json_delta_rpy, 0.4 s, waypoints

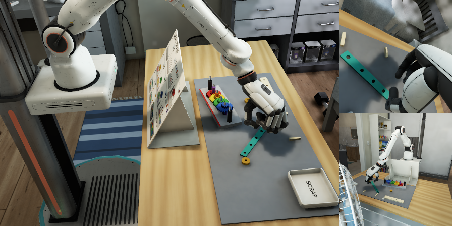R 719 -201 51, -14 -17 -97, 85 -53 -3, 13, tips 24 42 154, 25 91 156, 9 62 104, -14 57 92, -30 55 83. Base. Camera 427 -1044 842, -2 78 -63, 100 -3 -7

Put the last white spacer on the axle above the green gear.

{"arm": {"position": {"x": 81.5, "y": 77.7, "z": 7.6}, "rotation": {"roll": 6.5, "pitch": -3.2, "yaw": 26.5}, "thumb": {"thumb_x": 0.2, "thumb_y": 0.9, "thumb_z": 0.0}, "index": {"index_x": 0.0, "index_y": 0.1, "index_z": -0.1}, "middle": {"middle_x": 0.0, "middle_y": -0.1, "middle_z": 1.1}, "ring": {"ring_x": 0.0, "ring_y": -0.1, "ring_z": 1.3}, "little": {"little_x": -0.1, "little_y": 0.0, "little_z": 1.4}}}
